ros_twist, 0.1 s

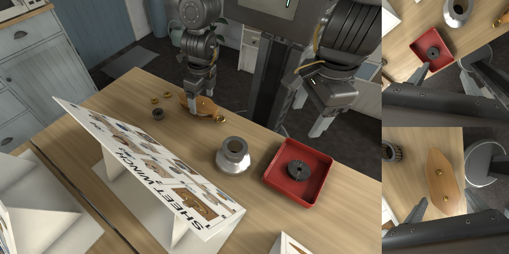R 449 15 53, 0 0 -100, -98 -20 0, 90. L 411 319 173, 0 -1 -100, -61 -79 1, 76. Base. Camera 795 387 546, -39 -50 -78, -73 68 -8

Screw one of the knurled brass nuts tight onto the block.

right_twist: {linear: {x: 0.037, y: -0.091, z: 0.103}, angular: {x: 0.00, y: 0.00, z: 0.59}}
right_gripper: {position: 0.090}
left_twist: {linear: {x: 0.002, y: 0.003, z: -0.002}, angular: {x: 0.00, y: 0.00, z: 0.00}}
left_gripper: {position: 0.076}
cmd_vel: {linear: {x: 0.000, y: 0.000}, angular: {z: 0.00}}
